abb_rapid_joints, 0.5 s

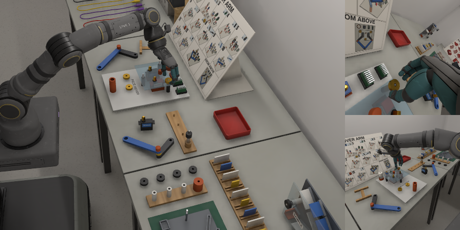R joints 7 39 43 67 -63 86 97, 582 66 77, 0 0 -100, 47 -88 0, 36, tips 13 15 105, 17 64 105, 3 63 106. Torso joints 345. Camera 353 -1159 1134, 14 69 -71, 99 -16 4
MoveAbsJ [7.0,39.5,42.7,66.5,-62.7,86.4,97.2], vmax, fine, tool0;
g_MoveTo 36.4;
Set_thumb [12.9,14.7,104.8];
Set_index [17.4,64.0,105.2];
Set_middle [3.4,63.5,105.6];
Set_torso [345.3];

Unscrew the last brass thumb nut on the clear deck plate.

MoveAbsJ [6.5,40.2,42.0,67.4,-63.0,85.9,99.0], vmax, fine, tool0;
g_MoveTo 36.9;
Set_thumb [13.0,14.6,104.8];
Set_index [17.3,64.6,105.3];
Set_middle [3.4,63.6,105.6];
